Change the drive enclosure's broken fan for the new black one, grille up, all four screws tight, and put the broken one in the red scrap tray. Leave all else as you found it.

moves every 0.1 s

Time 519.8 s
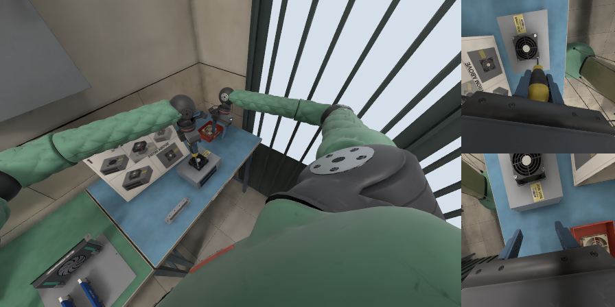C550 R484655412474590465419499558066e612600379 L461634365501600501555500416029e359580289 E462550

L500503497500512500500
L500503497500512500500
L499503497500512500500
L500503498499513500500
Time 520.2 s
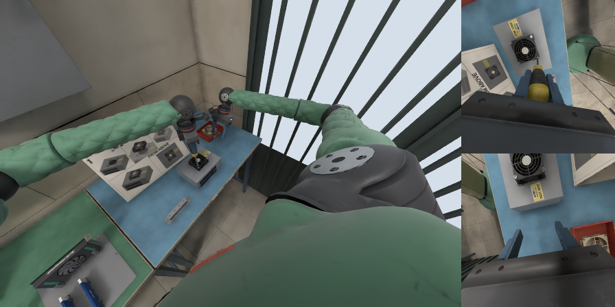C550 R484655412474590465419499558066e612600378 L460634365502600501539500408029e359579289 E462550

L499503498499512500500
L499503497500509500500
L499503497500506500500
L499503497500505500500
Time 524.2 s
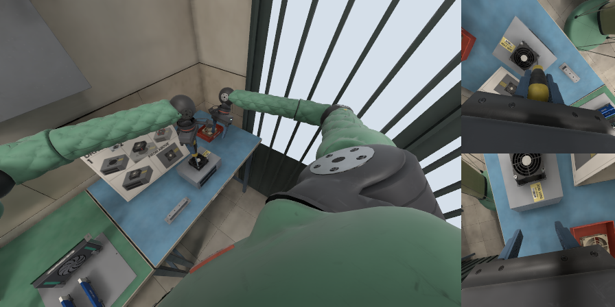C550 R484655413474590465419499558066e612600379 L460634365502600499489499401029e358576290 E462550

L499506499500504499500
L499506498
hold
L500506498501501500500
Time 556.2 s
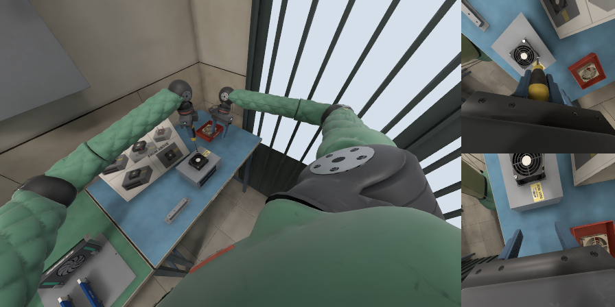C551 R484655412474590465419499558066e612600378 L454633390500600501496499600029e374602294 E462550

L500502499500502500500
L500502499500510500500
L500502500500520500500
L500501498501529500500
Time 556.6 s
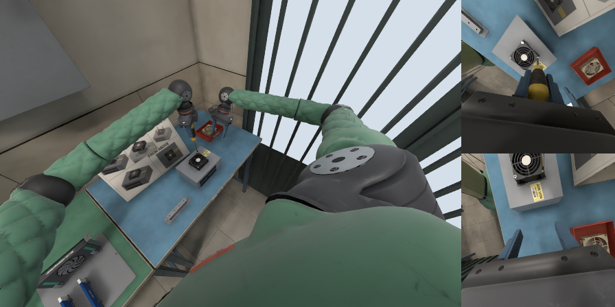C551 R484655412474590465419499558066e612600378 L454633390500600501511499599029e374600294 E462550

L502501499501535501500
L502501499501537501500
L501501499501538500500
L501501498501538500500
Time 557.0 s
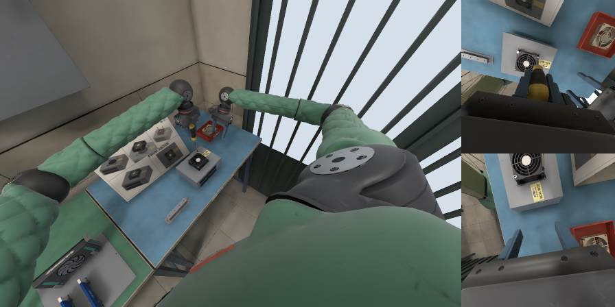C551 R484655412474590465419499558066e612600378 L454633390500600502560499580029e372596295 E462550

L501501498501538500500
L501502499500538500500
L501502499500539500500
L501501497501538500500
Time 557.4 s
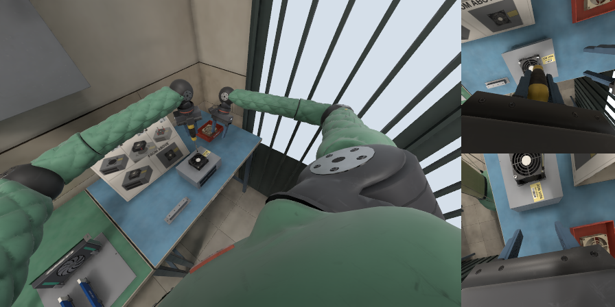C551 R484655412474590465419499558066e612600378 L455633391500600502593499536029e371591296 E462550

L501501497501538500500
L501501498500537500500
L501502498500538500500
L501502498500539500500
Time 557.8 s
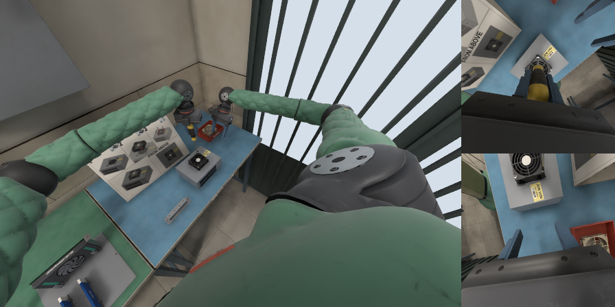C551 R484655412474590465419499558066e612600378 L455633390501600502598499482029e370588296 E462550

L501501498500538500500
L501501498500538500500
L501502496501538500500
L501502496501538500500
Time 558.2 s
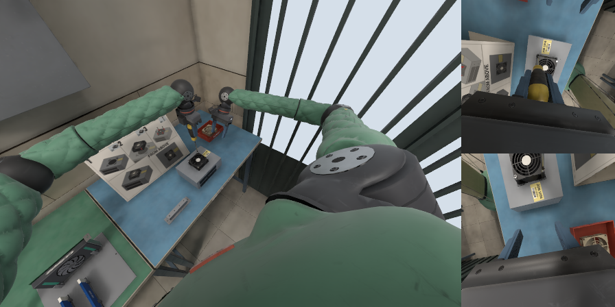C551 R484655412474590465419499558066e612600378 L456633390502600501574500433029e369584297 E462550

L500501497500539500500
L500501497500538500500
L500502497500537500500
L501502497500539501500
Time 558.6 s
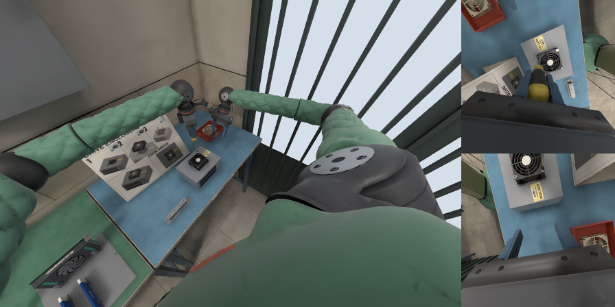C551 R484655412474590465419499558066e612600378 L456633389502600501527500404029e368581297 E462550

L499502497500538500500
L500501497500537500500
L499502497500538500500
L500502496501538501500
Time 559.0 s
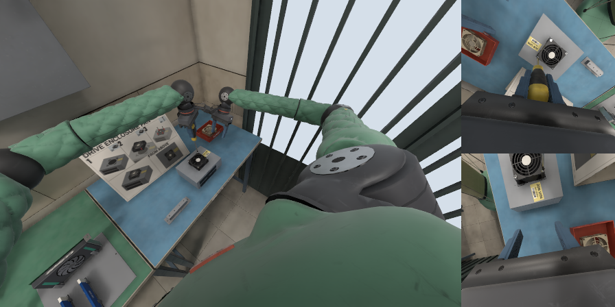C551 R484655412474590465419499558066e612600378 L456633389502600500472500404029e368578297 E462550

L499502496501538500500
L498501497500538500500
L498501497500539500500
L499502498500538501500
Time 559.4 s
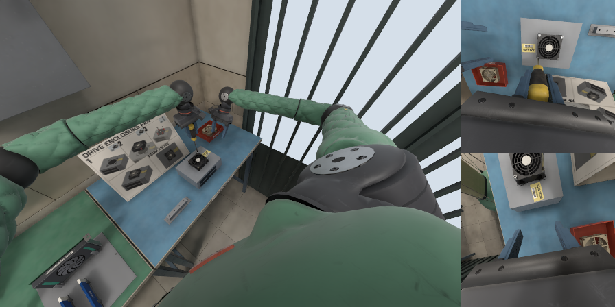C551 R484655412474590465419499558066e612600378 L455633388502600500425501434029e366576297 E462550

L499502498500538501500
L499502498500537501500
L499502497501533501500
L500501498500528501500
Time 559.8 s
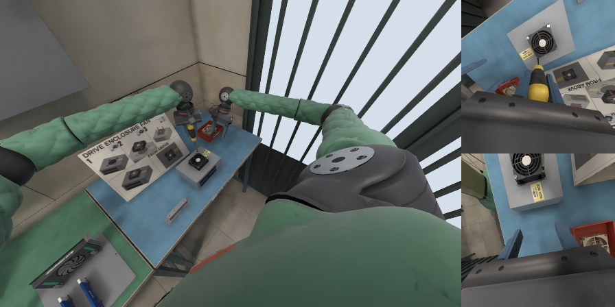C551 R484655412474590465419499558066e612600378 L455633388501600500402501481029e366574297 E462550

L498501498500518500500
L499501498500507500500
hold
hold
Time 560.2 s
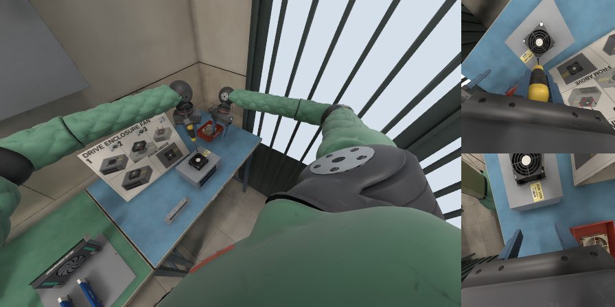C551 R484655412474590465419499558066e612600378 L455633388501600499400501497029e366573297 E462550

L500497498
L500495498
L499493498
L499493498500498500500
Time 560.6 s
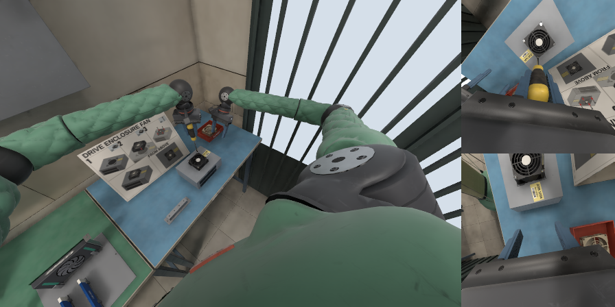C551 R484655412474590465419499558066e612599378 L454632388500600499400500496029e366573297 E462550

L500495497500489500500
L502497497500478500500
L502499498500464500500
L502499499500453500500
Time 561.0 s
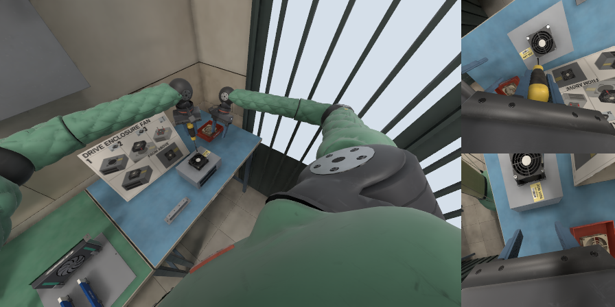C551 R484655412474590465419499558066e613599378 L455631388501600499406500466029e366574297 E462550

L502499499500448500500e508510504
L502498499500448500500
L500498499500448499500
L500499499500447499500
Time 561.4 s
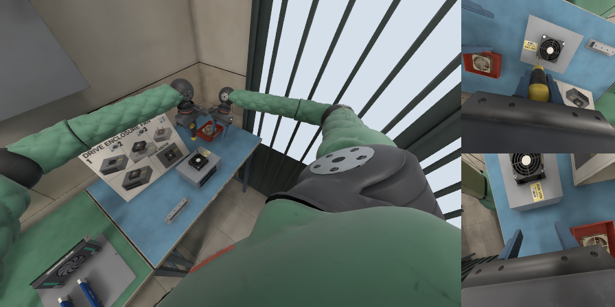C551 R484655412474590465419499558066e612599378 L456631388502600500457501410029e367579296 E462550

L500498501499446500500e508512504
L501498501499447500500
L500498500500448500500
L500499499500447500500
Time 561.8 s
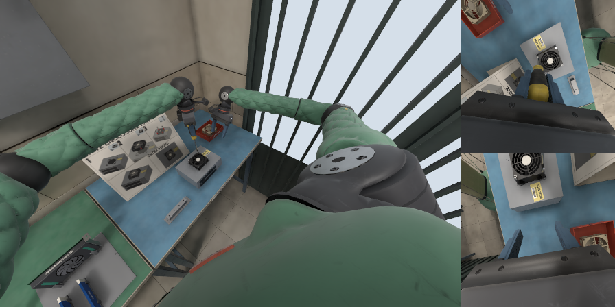C551 R484654412474590465419499558066e613599378 L456630389502600501535500406029e369583297 E462550

L499499499500448499500e508513501
L498499498500448499500
L499497499500447500500
L500499498500447500500
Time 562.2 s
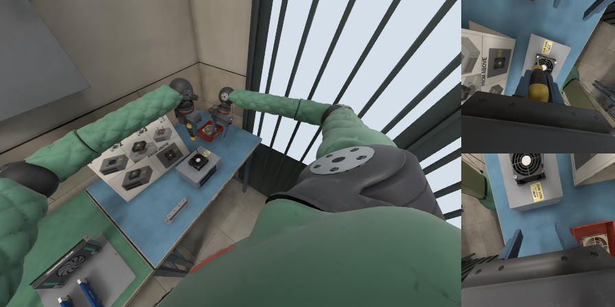C551 R484655412474590465418499558066e612599378 L456631390502600502590499457029e370590296 E462550

L500498500500446500500e510516502
L498499499500448499500
L498498498500448499500
L499498497500447500500
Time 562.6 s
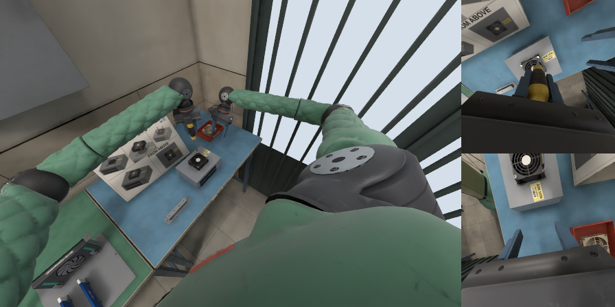C551 R484655412474590465419499558066e612599378 L455631390501600502594498534029e373597294 E462550

L499498499499447500500e513516502
L499499497500448499500
L499499498500447500500
L499499497500450500500e513516501
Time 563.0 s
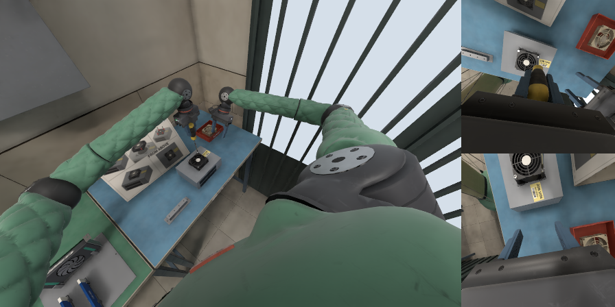C551 R484655412474590465419499558066e612599378 L454631390500600502543499590029e377605293 E462550

L500498497500457500500e504499503
L500498498500470500500e495484505
L500497499500484500500
L499498498
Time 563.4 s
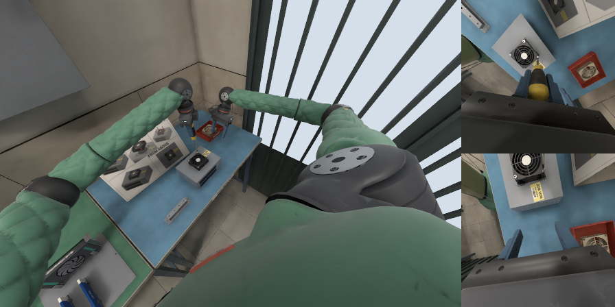C551 R484655412474590465419499558066e612599378 L454631390499600501497499600029e375603294 E462550

L499498498500499499500e503498503
hold
hold
hold
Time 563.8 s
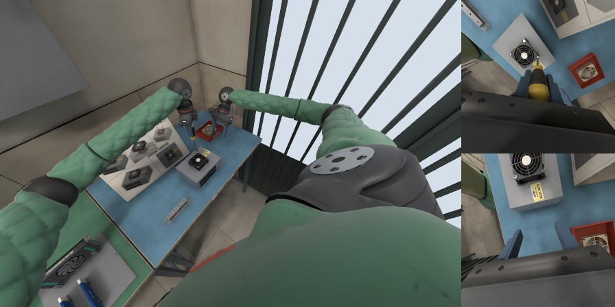C551 R484655412474590465419499558066e612599378 L454631390500600501496499600029e375603293 E462550

L500500499
L500502499
L501504498
L500504498
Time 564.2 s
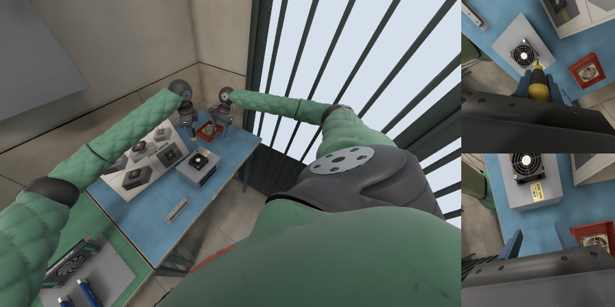C551 R484655412474590465419499558066e612599378 L454633390499600501496499600029e375603293 E462550

L500503498
L500502498
hold
L500502499500502500500
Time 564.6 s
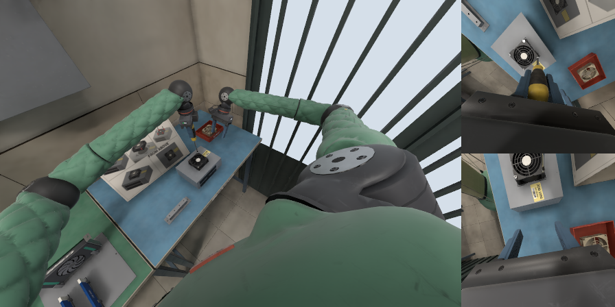C550 R484655412474590465419499558066e612600379 L454633390499600501497499600029e375604294 E462550

L500502499500510500500
L501502500500520500500
L501501498501529500500
L501501499501535500500
